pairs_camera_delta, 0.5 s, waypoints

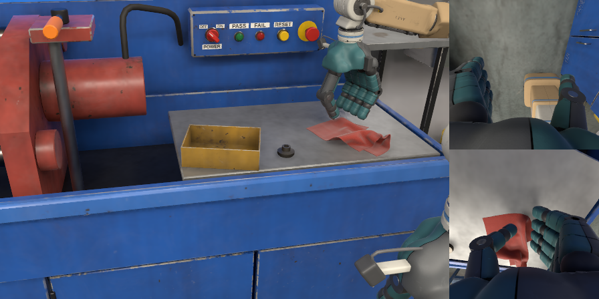R 311 -111 1182, 4 87 49, 89 -25 38, 31, tips 0 -29 180, 43 27 183, 14 27 183, -14 27 183, -43 27 183. L 239 237 518, -1 89 46, -20 -45 87, 156, tips 0 97 180, 43 -93 183, 14 -93 183, -14 -93 183, -43 -93 183. Camera 495, 1 -89 -46

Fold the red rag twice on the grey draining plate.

R: position x=+0 y=+17 z=+9 rotation rx=-0.4 ry=-0.3 rz=+0.4 grip=+1 thumb thumb_x=+0 thumb_y=-1 thumb_z=+0 index index_x=+0 index_y=-1 index_z=+1 middle middle_x=+0 middle_y=-1 middle_z=+1 ring ring_x=+0 ring_y=-1 ring_z=+1 little little_x=+0 little_y=-1 little_z=+1 | L: position x=+0 y=+0 z=+0
